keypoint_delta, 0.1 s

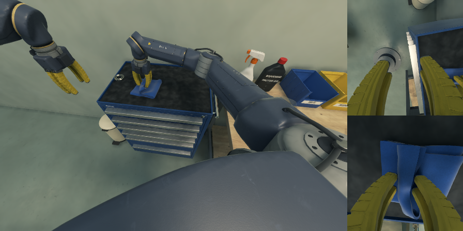R -191 482 600, -10 99 3, 96 10 -24, 33. L -429 346 415, 0 100 0, 21 0 98, 60. Camera 1475, 0 81 59, 100 0 0

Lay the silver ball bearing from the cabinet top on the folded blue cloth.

R490499504463491508513505496 L500500500499501496501501505
